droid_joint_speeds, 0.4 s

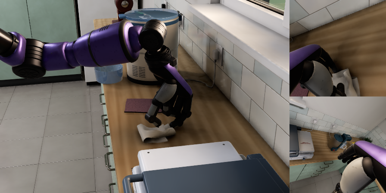R joints 86 4 -66 105 50 -115 82, 657 93 1326, 0 0 -100, 100 0 0, 168, tips 26 -19 216, 37 182 218, 7 183 219, -22 184 213, -49 181 180. L joints -11 46 34 93 36 -96 48, 445 930 904, -13 -37 -92, -30 -87 39, 26, tips 28 -45 196, 29 -119 198, 11 -76 130, -17 -70 116, -37 -68 104. Torso joints 633. Camera 1119 -78 1556, -55 73 -40, 81 59 -3

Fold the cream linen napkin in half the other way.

[0.00, 0.00, 0.00, 0.00, 0.00, 0.00, 0.00, 0.00, 0.000, 0.000, 0.000, 0.000, 0.000, 0.000, 0.000, 0.000, 0.000, 0.000, 0.000, 0.000, 0.000, 0.000, 0.000, -0.08, 0.02, 0.07, 0.02, 0.10, 0.01, -0.20, 0.85, 0.000, 0.000, 0.000, 0.000, 0.000, 0.000, 0.000, 0.000, 0.000, 0.000, 0.000, 0.000, 0.000, 0.000, 0.000, 0.000]
